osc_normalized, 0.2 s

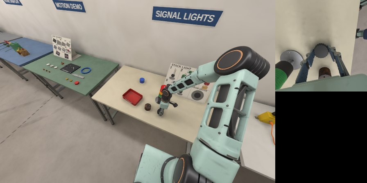R 443 125 24, 0 0 -100, -99 -12 0, 55. Base. Camera -8 164 762, 61 25 -76, 38 -93 0

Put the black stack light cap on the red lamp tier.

[0.000, -0.001, 0.087, 0.000, 0.000, 0.000, 0.33, 0.000, 0.000, 0.000]
